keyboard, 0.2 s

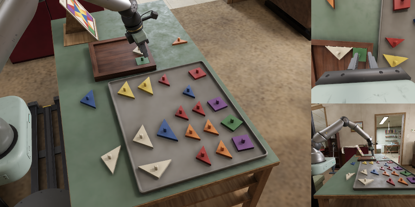R -81 719 1018, 21 97 9, 39 0 -92, 28. Base. Camera 800, -3 71 70, 100 5 0

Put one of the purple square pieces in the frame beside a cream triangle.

> d22 r8 s22 q1
